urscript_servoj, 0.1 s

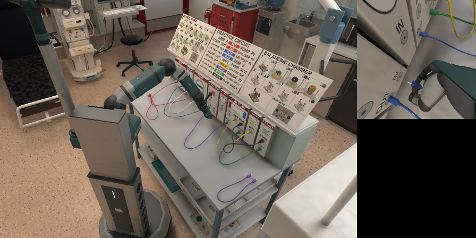R joints 46 60 86 9 108, 537 -455 912, 76 4 -65, -53 -55 -65, 1, tips 18 35 106, 19 56 108, 6 46 62. Torso joints 772. Base. Camera -825 -526 1978, 75 16 -64, 21 -98 0
servoj([0.8033, 1.0507, 1.5055, 0.1608, 1.8775])
rq_move(252)
set_thumb([0.018, 0.035, 0.106])
set_index([0.019, 0.056, 0.108])
set_middle([0.006, 0.046, 0.062])
set_torso([0.772])
set_base([0.000, 0.000, 0.0000])

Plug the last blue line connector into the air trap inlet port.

servoj([0.8027, 1.0848, 1.4408, 0.2063, 1.9057])
rq_move(255)
set_thumb([0.020, 0.052, 0.095])
set_index([0.023, 0.038, 0.096])
set_middle([0.006, 0.046, 0.063])
